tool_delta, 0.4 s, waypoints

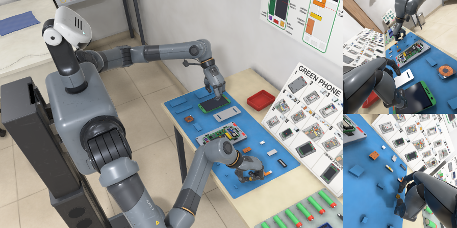R 190 972 641, 10 97 -21, 96 -4 26, 5, tips 17 31 108, 25 62 109, 6 44 75, -13 40 67. L 93 895 1041, 0 100 0, -51 0 86, 22, tips 17 -19 108, 26 -73 110, 6 -44 75, -13 -40 67. Base. Camera 981, -7 69 72, 99 11 0

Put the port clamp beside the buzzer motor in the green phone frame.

R500500501500500500495t500506500i499494500m500500500r500500499 L500500500500500500501t500501500i500500500m500500500r500500500 B500500500
